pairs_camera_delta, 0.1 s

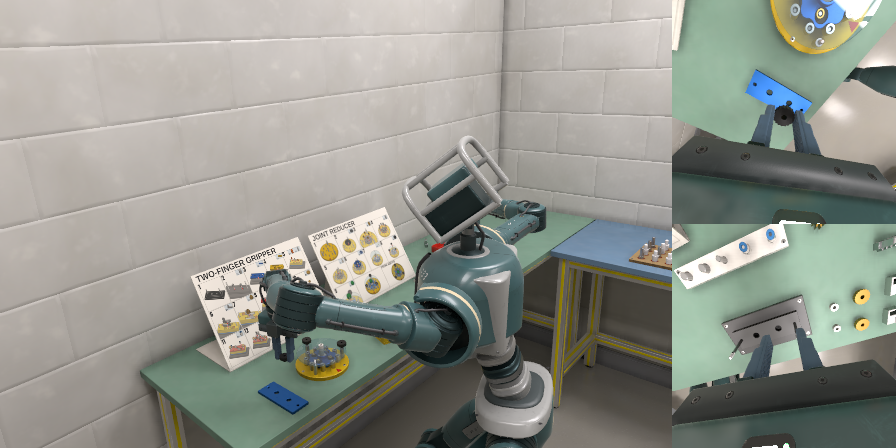R 500 104 1996, 7 95 30, 77 -24 59, 34. L -135 343 1360, 6 95 31, 90 9 -43, 26. Base. Camera 861, -6 -95 -31

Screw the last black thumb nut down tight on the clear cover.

R: position x=+54 y=-14 z=+29 rotation rx=+0.3 ry=+0.0 rz=-0.3 | L: position x=+0 y=+0 z=+0 grip=-26 | base forward=+0 left=+0 turn_left=+0.0
